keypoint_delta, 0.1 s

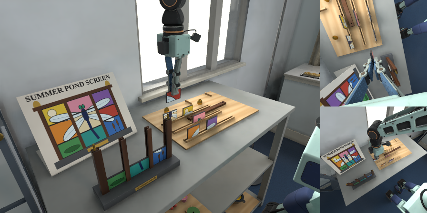R 38 267 652, 0 100 0, 59 0 -80, 5. Base. Camera 504, -1 46 89, 100 3 0

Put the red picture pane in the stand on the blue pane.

R478481448502499496497499504 B500500500
